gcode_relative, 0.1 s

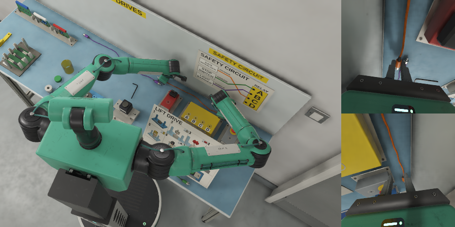R 529 -521 63, 3 -44 -89, 95 -27 17, 31. L 659 -91 38, 15 31 -94, -97 24 -7, 16. Base. Camera -225 -334 1637, 39 8 -92, 28 -96 4

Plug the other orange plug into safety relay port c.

T2 G91 G1 X5.9 Y19.8 Z0.2 A0.0 B0.0 C0.0 S0.4
